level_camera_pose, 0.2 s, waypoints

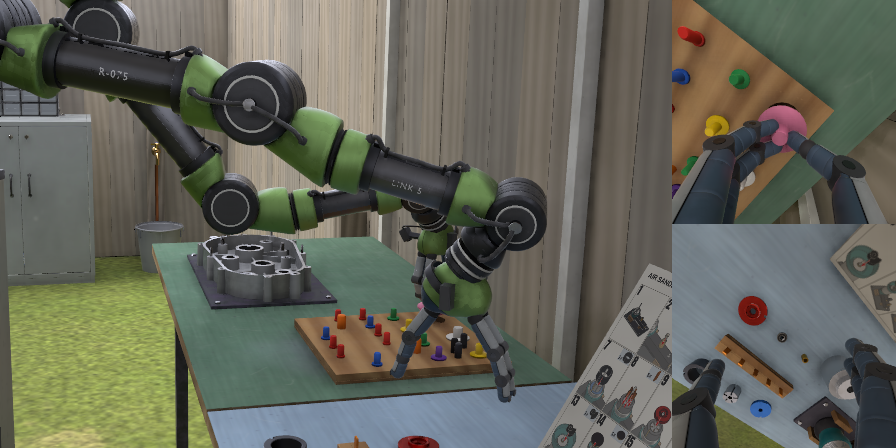R 161 434 1144, 0 100 -1, 90 0 -44, 126, tips 0 -75 146, 12 74 147, -12 74 147. L 207 502 1762, 1 100 0, 69 0 72, 4, tips 0 10 144, 12 -14 147, -12 -8 145. Base. Camera 567, 1 20 98, 100 -3 0
R540609536500600499590500456126t500500500i500500500m500500500 L552625691501600500569500572004t500500500i500500500m500500500 B500500500

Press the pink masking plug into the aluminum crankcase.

L549616693500600500568500574000t500482491i500518492m500511495
